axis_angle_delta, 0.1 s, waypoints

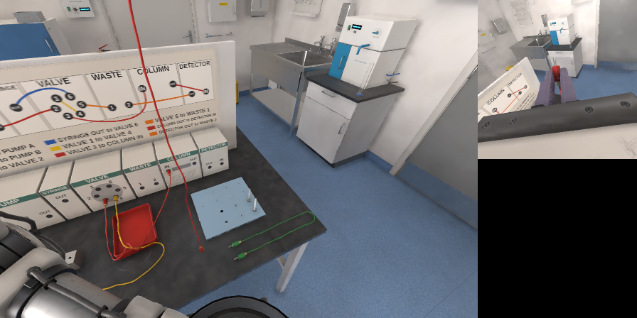R 541 115 696, 81 -57 -15, -58 -82 0, 11. Base. Head 0 41. Camera 254 0 663, 75 0 -66, 0 -100 0

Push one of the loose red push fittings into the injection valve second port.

position: 0.0 0.1 -1.0; rotation: 0.42 0.64 0.64 1.1; gripper: 0.0
base: 0.0 0.0 0.0
head: 0.2 0.0
